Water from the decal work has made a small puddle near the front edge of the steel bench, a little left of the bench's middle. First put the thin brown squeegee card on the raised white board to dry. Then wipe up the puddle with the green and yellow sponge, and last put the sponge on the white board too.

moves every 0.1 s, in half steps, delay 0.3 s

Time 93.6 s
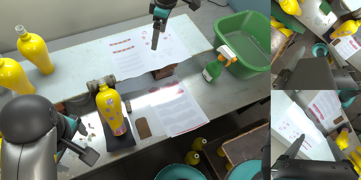C562 R522620368500600500462500407080e586556349 L465618272500600500537500593080e483575210

hold
R502500501
R510504507500504500500
R523510516501512498500
R538518523502522496500
R551526528502528496500
R563536530502534496500
R573550528501540494500e549534509
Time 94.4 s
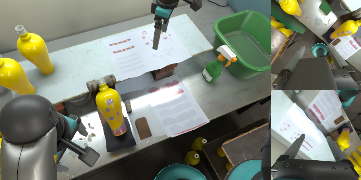C562 R524621370500600500459501409080e588557350 L465618272500600500537500593080e483575209

R576564522499542493500e547540508
R572576512497544492500e547556510
R567588496496544491500
R557600479494544490500e537574507
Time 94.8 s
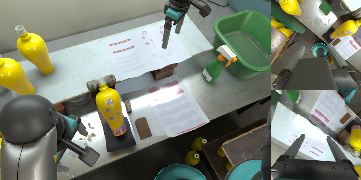C562 R537628376504600501438503422080e598563352 L465618272500600500537500593080e483575209

R538606461494540490500e526586506
R516606445494534490500e513592506
R494606428495528493500e499594502
R475600416495524493500e485596499
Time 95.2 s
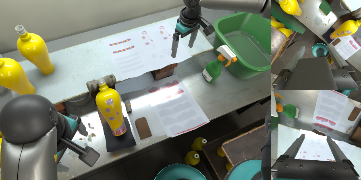C562 R551647375509599495416505446080e608577353 L465618272500600500537500593080e483575209

R454586405497518496500e468592497
R438572400501512498500e453584495
R430558398504506502500e444574492
R425540400504502504500e437560491
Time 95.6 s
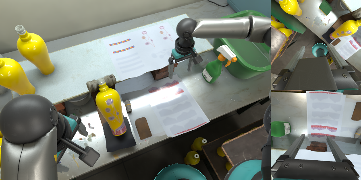C562 R551670361513598488407509466080e608597354 L465619272500600500537500593080e483575209

R426526402505500507500e431548490
R427516410509500509500e432538488
R435506420510498512500e437528488
R444500429508496511500e441520488
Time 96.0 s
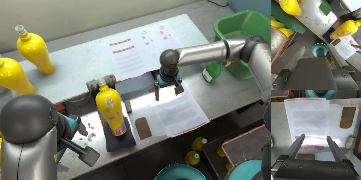C562 R537682339512599489405509471080e596614352 L465618272500600500537500593080e483575209

R454496441506496510500e449512490
R463494453506498510500e458506490
R475494465505498507500e470504492
R486496479503498504500e482502496
